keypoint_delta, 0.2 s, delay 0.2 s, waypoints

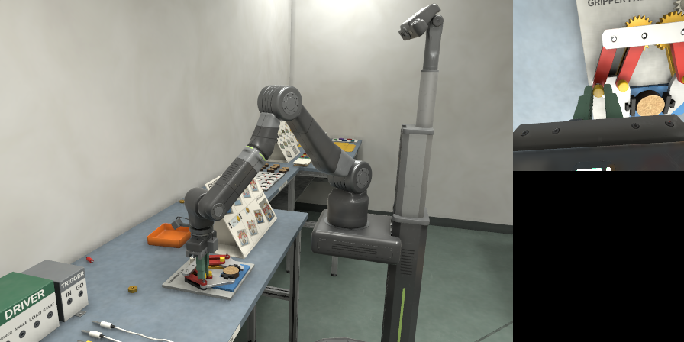R -159 579 1060, 0 100 0, 32 0 95, 16. Base. Camera 644, 0 24 97, 100 0 0

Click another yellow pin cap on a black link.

R501501501504501514494501484 B500500500
